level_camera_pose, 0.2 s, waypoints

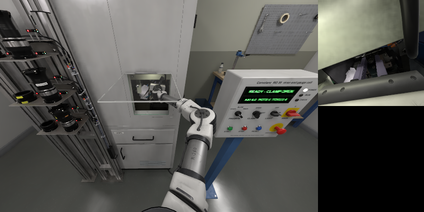R -12 342 833, -1 5 100, 99 15 1, 24. Base. Head 0 34. Camera 624, 0 57 82, 100 0 0
R497585458499505600599515501024 B500500500 E500500

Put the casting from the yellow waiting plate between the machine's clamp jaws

R497585459499505600599515501000
